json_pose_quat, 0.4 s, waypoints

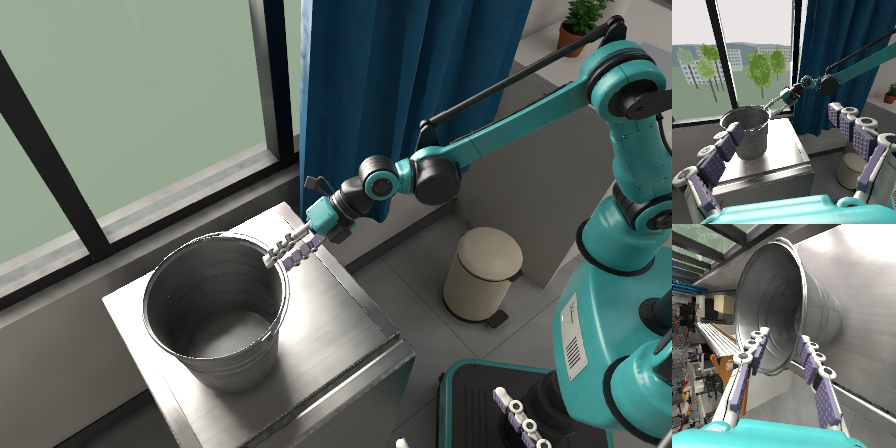R 755 48 1140, 67 37 -64, -50 -42 -76, 44. L 466 385 1368, 51 -86 -9, -83 -51 22, 116. Camera 577 598 1978, 8 -61 -78, -99 -14 1
{"right": {"position": [0.755, 0.048, 1.140], "rotation": [0.349, -0.809, 0.410, -0.238], "gripper": 0.044}, "left": {"position": [0.466, 0.385, 1.368], "rotation": [0.396, 0.679, -0.293, 0.544], "gripper": 0.116}}

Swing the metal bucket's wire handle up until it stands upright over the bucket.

{"right": {"position": [0.767, 0.075, 1.189], "rotation": [0.325, -0.836, 0.309, -0.316], "gripper": 0.019}, "left": {"rotation": [0.396, 0.679, -0.294, 0.544]}}
